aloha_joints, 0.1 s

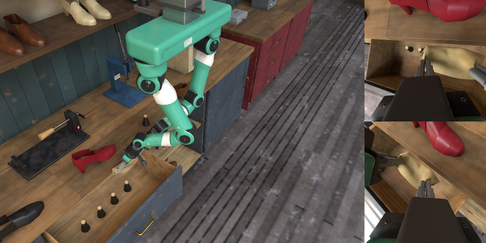R joints -77 6 73 -25 -48 53, 168 195 952, 42 45 -79, 61 -78 -12, 3. L joints 27 -34 111 -8 -47 -13, 167 312 951, 40 31 -86, 23 -94 -24, 4. Torso joints 519. Base. Camera -680 920 2139, 45 -61 -65, -80 -59 0
[0.469, -0.599, 1.943, -0.136, -0.823, -0.219, 0.04, -1.345, 0.112, 1.282, -0.428, -0.845, 0.922, 0.04, 0.519, 0.000, 0.000, 0.000]

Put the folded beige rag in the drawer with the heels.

[0.468, -0.595, 1.929, -0.139, -0.813, -0.215, 0.06, -1.344, 0.116, 1.264, -0.432, -0.833, 0.927, 0.00, 0.496, 0.000, 0.000, 0.000]
